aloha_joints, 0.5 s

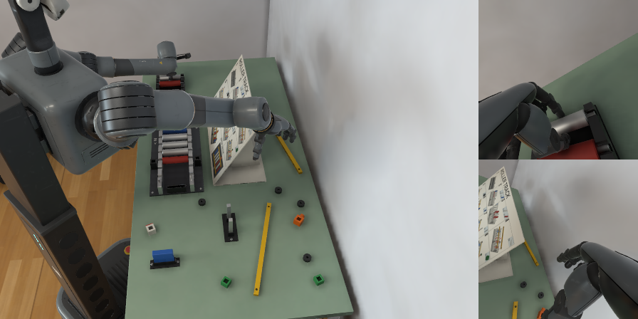R joints 36 145 -58 143 96 -17 29, 409 -426 1093, 0 0 -100, 100 0 0, 96, tips 17 -13 122, 29 106 123, 6 107 125, -18 107 121. L joints 40 29 -42 52 12 -73 94, 683 361 807, -1 0 -100, -44 -90 1, 13, tips 17 -26 123, 25 -67 125, 6 -44 75, -13 -40 66. Torso joints 715. Base. Camera -292 -928 1932, 52 46 -72, 67 -74 1
[0.703, 0.507, -0.741, 0.903, 0.214, -1.281, 1.647, 0.14, 0.017, -0.026, 0.123, 0.025, -0.067, 0.125, 0.006, -0.044, 0.075, -0.013, -0.040, 0.066, 0.637, 2.536, -1.020, 2.502, 1.678, -0.305, 0.508, 1.00, 0.017, -0.013, 0.122, 0.029, 0.106, 0.123, 0.006, 0.107, 0.125, -0.018, 0.107, 0.121, 0.715, 0.000, 0.000, 0.000]

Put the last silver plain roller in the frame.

[0.703, 0.508, -0.741, 0.904, 0.213, -1.281, 1.647, 0.07, 0.017, -0.030, 0.123, 0.025, -0.062, 0.125, 0.006, -0.044, 0.074, -0.013, -0.040, 0.066, 0.637, 2.536, -1.020, 2.502, 1.678, -0.305, 0.508, 1.00, 0.017, -0.013, 0.122, 0.029, 0.106, 0.124, 0.006, 0.107, 0.125, -0.018, 0.107, 0.121, 0.715, 0.000, 0.000, 0.000]
